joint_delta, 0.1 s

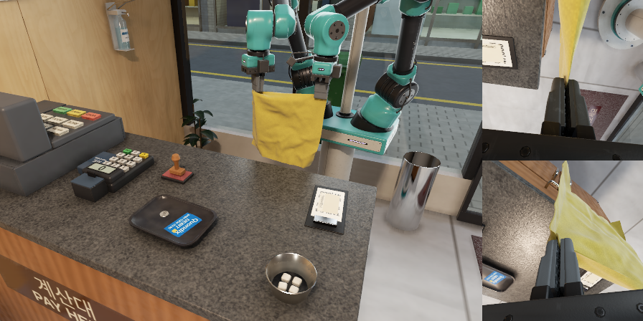R joints -23 30 92 -20 68 156, 616 -131 1114, 0 0 -100, -83 56 0, 2. L joints -29 28 98 -19 65 -43, 574 73 1113, 1 0 -100, -99 -14 -1, 2. Camera 1500 394 1423, -72 -48 -50, -55 83 -1

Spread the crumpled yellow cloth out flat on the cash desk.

R496494514500494287498 L500500500500500499498
